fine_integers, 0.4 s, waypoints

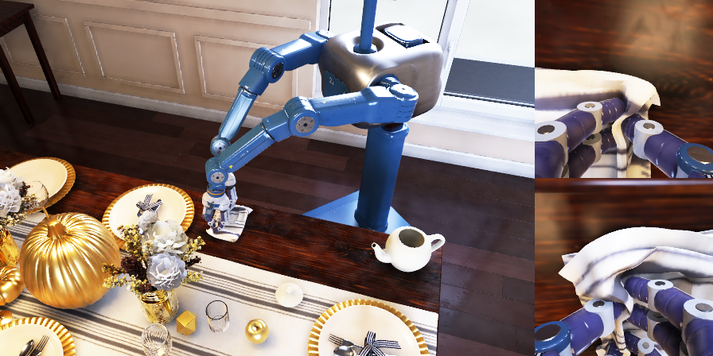R 652 38 23, 19 39 -90, -76 64 11, 0, tips 0 -6 147, 12 8 148, -12 8 148. L 711 98 25, 15 5 -99, 74 -67 7, 0, tips 0 6 147, 12 -7 148, -12 -7 148. Camera 1003 1125 1220, -32 -66 -68, -89 46 -2
65220,3792,2325,-11301,25292,3983,0,0,-575,14715,1152,835,14789,-1151,774,14793,71073,9782,2451,28493,12744,2440,0,0,556,14699,1152,-695,14786,-1151,-711,14783

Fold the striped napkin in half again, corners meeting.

65174,3834,2541,-11357,25476,4121,0,0,1139,13883,1151,-513,14236,-1152,-492,14227,71113,9979,2671,28498,12746,2467,0,0,-1237,13779,1152,738,14130,-1152,713,14129
